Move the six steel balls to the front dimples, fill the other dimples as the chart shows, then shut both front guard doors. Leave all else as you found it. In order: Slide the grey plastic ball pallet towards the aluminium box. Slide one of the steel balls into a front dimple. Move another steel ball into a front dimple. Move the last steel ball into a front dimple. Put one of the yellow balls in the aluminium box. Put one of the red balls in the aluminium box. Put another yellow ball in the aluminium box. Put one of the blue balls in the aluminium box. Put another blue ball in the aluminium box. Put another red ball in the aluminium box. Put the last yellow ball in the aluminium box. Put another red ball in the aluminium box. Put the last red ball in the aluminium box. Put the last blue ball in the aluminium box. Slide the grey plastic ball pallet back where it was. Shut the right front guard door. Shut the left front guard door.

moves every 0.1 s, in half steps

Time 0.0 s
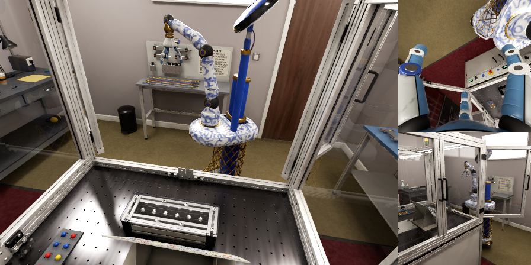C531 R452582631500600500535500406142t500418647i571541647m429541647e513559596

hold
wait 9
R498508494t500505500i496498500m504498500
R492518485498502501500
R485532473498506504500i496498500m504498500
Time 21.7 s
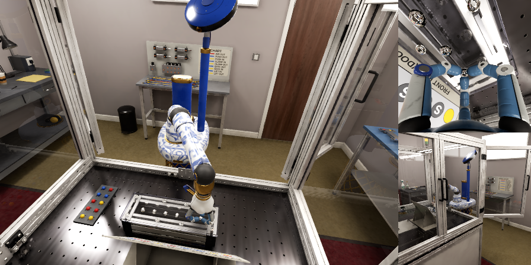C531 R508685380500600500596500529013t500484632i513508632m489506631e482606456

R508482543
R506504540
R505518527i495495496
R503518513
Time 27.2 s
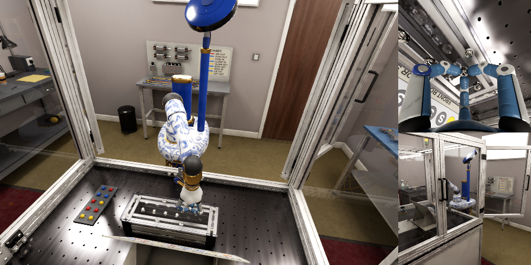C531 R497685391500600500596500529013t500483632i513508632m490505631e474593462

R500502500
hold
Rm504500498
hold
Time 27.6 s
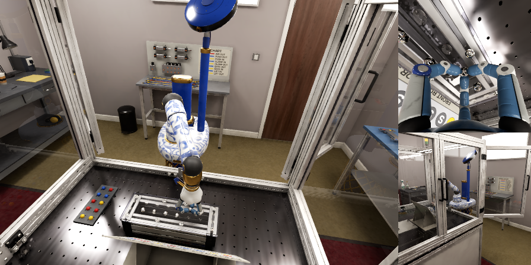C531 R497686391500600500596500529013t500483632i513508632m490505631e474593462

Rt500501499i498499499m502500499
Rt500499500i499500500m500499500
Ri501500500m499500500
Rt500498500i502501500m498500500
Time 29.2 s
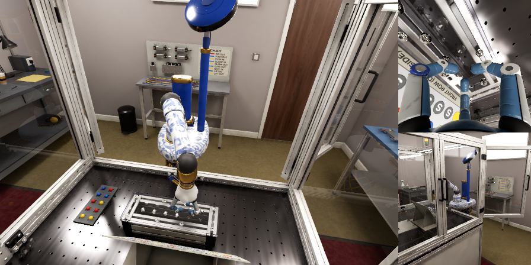C531 R491680387500600500595500530026t500479633i518511632m482511632e471593462

R452514476500496500500
R467526484
R484526490
R493520495
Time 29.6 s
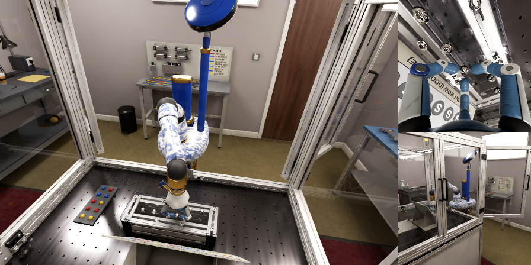C531 R484684383501600500595499532026t500479633i518511632m482511632e468598459

R497510500
R498504501
hold
hold
Rt500505500i496498500m504498500
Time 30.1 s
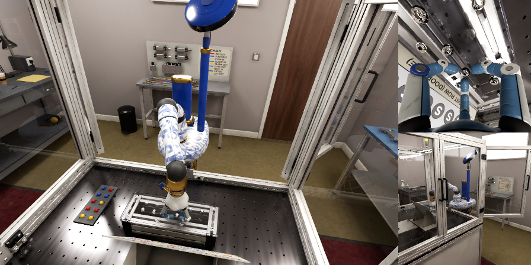C531 R483686383500600500595500532026t500479633i518511632m482511632e468598459

hold
Rt500505500i496498500m504497500
Rt500504500i496497500m504497500
Rt500499500i500499500m504497500
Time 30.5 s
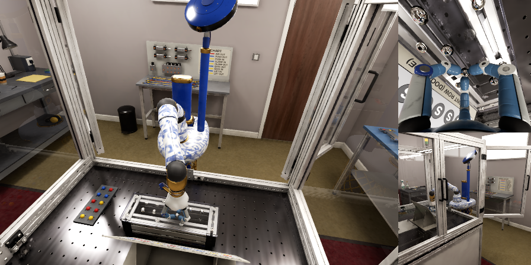C531 R483686383500600500595500532016t500484633i515509633m486508633e468598459

Ri501500500m504498500
Rm505498500
Rt500501499i498499499m501500499
Rt500504498i494497497m503498497
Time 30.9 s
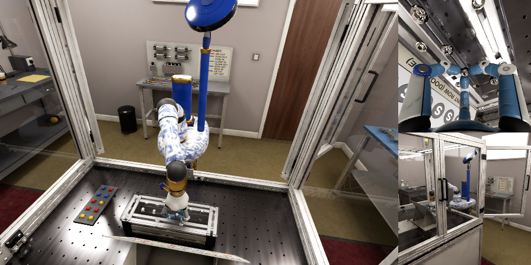C531 R483686383500600500595500532015t500483632i516509633m489506633e468598459

Rt500506497i492495495m506497495
R500496500t500504498i494497497m504498497
R501490502
R502482509
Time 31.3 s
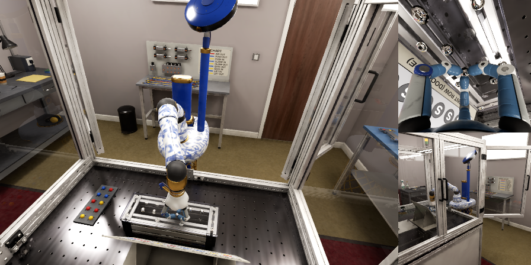C531 R483685383500600500595500532013t500485632i514508632m489506632e468598459

R503476521
R504480531
R507494539
R506508534
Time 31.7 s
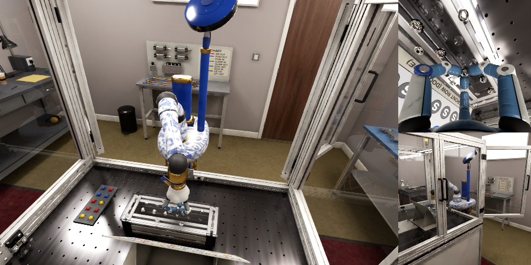C531 R484682389500600500595500532013t500485632i514508632m489506632e467591464

R504516523
R501518513
R500514506
R501508502
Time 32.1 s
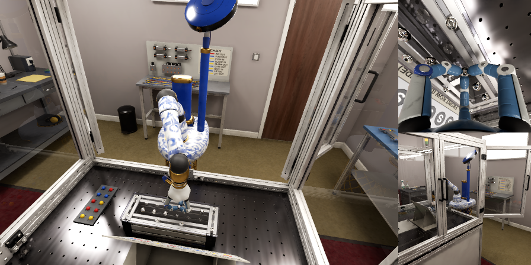C531 R485685393500600500595500532013t500485632i514508632m489506632e467589465

hold
hold
hold
Rt500502499i497497498m503499499
Rt500501499i499499499m501500499
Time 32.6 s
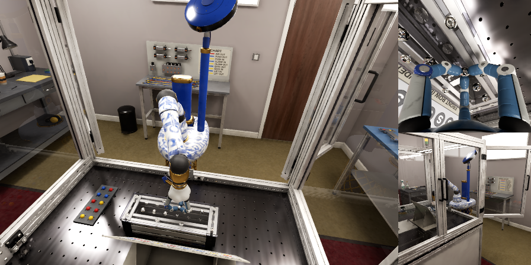C531 R485686393500600500595500532013t500484632i514508632m489506632e467590465

Rt500499500i501500500m499500500
Rt500499500i501501500m499501500
Rt500498500i501501500m498501500
Rt500497500i502501500m498501500
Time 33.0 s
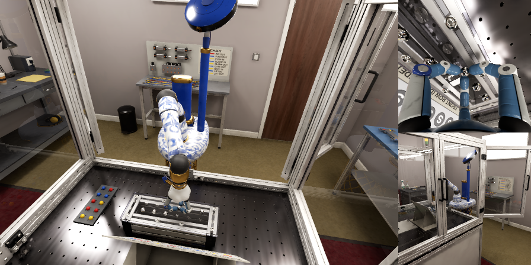C531 R485686393500600500595500532017t500482632i515509633m488507632e467590465

Rt500495500i504502500m495503500
Rt500497500i503501500m494503500
Ri502501500m495503500
hold
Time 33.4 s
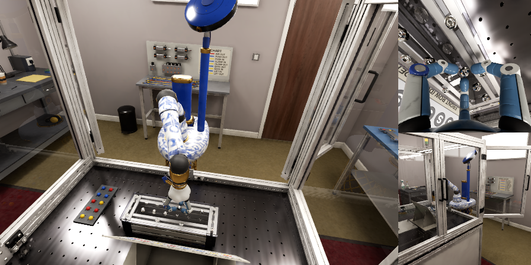C531 R485686393500600500595500532026t500479632i519511633m482510632e467590465

hold
R497490500
R492478497
R475470487
R457474479
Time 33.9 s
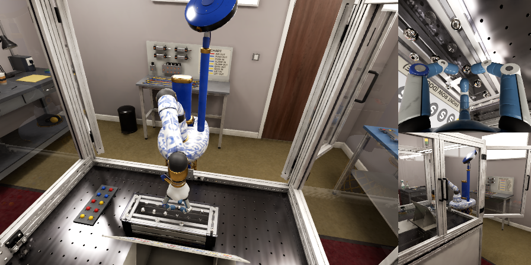C531 R483682392500600500595500532026t500479632i519511633m481510632e466589465

R447488472
R448506471
R460520479
R475526487
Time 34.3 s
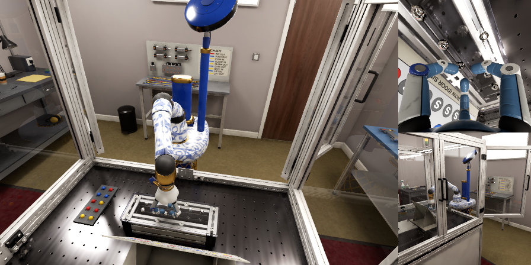C531 R473682386501600500595499532026t500479632i519511633m481510632e462594462

R489522494
R496516498
hold
hold
